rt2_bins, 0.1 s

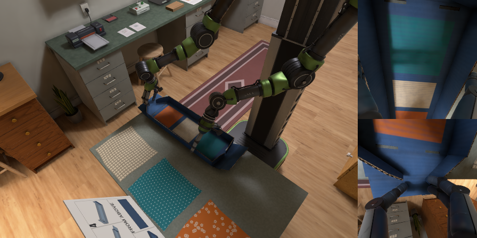R 547 -483 38, 27 2 -96, 94 23 27, 41, tips 0 -30 145, 12 29 147, -12 28 147. L 522 -60 32, 0 -1 -100, 100 5 0, 126, tips 0 103 127, 12 -103 128, -12 -103 128. Base. Camera 1009 341 950, -41 -50 -77, -72 69 -7

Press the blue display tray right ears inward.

0 128 128 128 128 128 128 171 128 128 128 128 128 128 128 128 128 128 128 128 128 128 128 0 128 128 128 128 128 128 128 128 128 128 128 128
